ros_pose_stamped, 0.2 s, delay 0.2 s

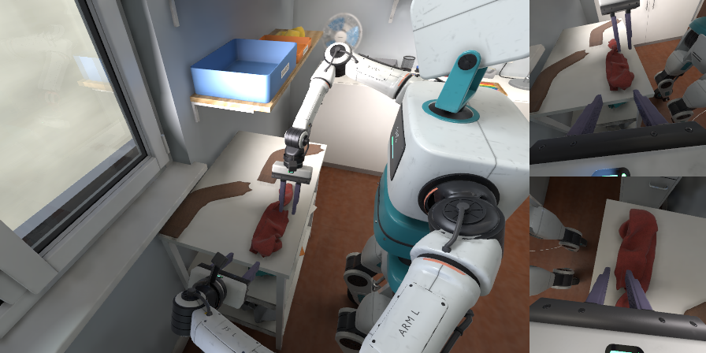R 401 -26 842, -2 33 -94, 100 4 0, 34. L 456 242 888, -2 -79 -61, -100 3 -1, 69. Base. Camera 254 578 1545, 27 -70 -66, -94 -34 -2
right_pose: {position: {x: 0.4013, y: -0.0263, z: 0.8420}, orientation: {x: -0.683, y: -0.712, z: -0.114, w: 0.122}}
right_gripper: {position: 0.0342}
left_pose: {position: {x: 0.4557, y: 0.2417, z: 0.8883}, orientation: {x: 0.624, y: -0.644, z: 0.310, w: 0.315}}
left_gripper: {position: 0.0691}
base: {forward: 0.0000, left: 0.0000, turn_left: 0.000}

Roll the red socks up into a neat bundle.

right_pose: {position: {x: 0.4003, y: -0.0234, z: 0.8142}, orientation: {x: -0.687, y: -0.717, z: -0.081, w: 0.083}}
left_pose: {position: {x: 0.4557, y: 0.2421, z: 0.8882}, orientation: {x: 0.624, y: -0.644, z: 0.310, w: 0.315}}
